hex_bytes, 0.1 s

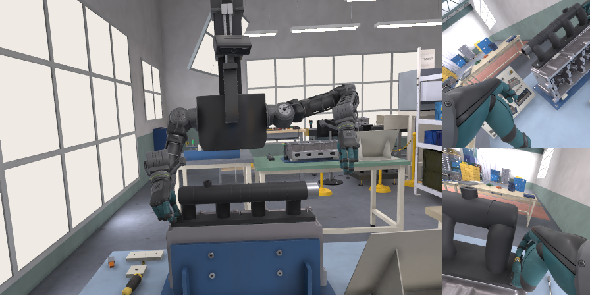R -152 333 896, 37 92 -10, -17 -4 -98, 5, tips 17 31 103, 19 59 108, 6 43 67, -10 40 59. L 442 235 1109, -1 100 0, 18 0 98, 80, tips 15 1 124, 23 -95 125, 6 -95 126, -10 -40 66. Base. Camera 583, -1 12 99, 100 5 0

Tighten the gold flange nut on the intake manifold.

7F97FD7FB88E8206D1E9280080080080C80D7FE80080080080080080080080080080080080029D800800800800800800800800800800800800800800800
